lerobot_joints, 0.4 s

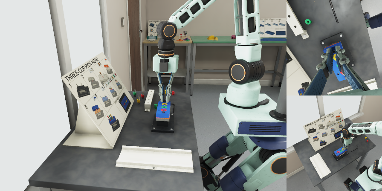R joints 57 6 70 125 -7 53 -61, 375 60 952, 0 0 -100, -98 20 0, 9. Torso joints 280. Camera 389 923 1314, 9 -92 -38, -100 -8 -2
{"j1.pos": 57.1, "j2.pos": 6.0, "j3.pos": 70.1, "j4.pos": 124.5, "j5.pos": -7.2, "j6.pos": 53.5, "j7.pos": -61.5, "grip.pos": 6, "t1.pos": 280.2}

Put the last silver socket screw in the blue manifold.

{"j1.pos": 48.6, "j2.pos": 4.6, "j3.pos": 60.6, "j4.pos": 123.9, "j5.pos": -4.9, "j6.pos": 54.0, "j7.pos": -10.4, "grip.pos": 0, "t1.pos": 280.3}
